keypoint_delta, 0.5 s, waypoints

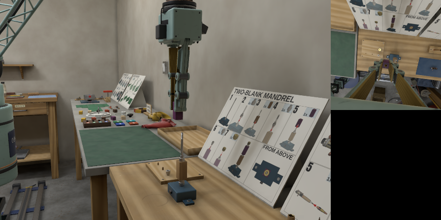R 35 100 792, -1 100 1, 32 1 -95, 21. Camera 346, 0 15 99, 100 0 0

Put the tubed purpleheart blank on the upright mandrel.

R507503447503501490498500508
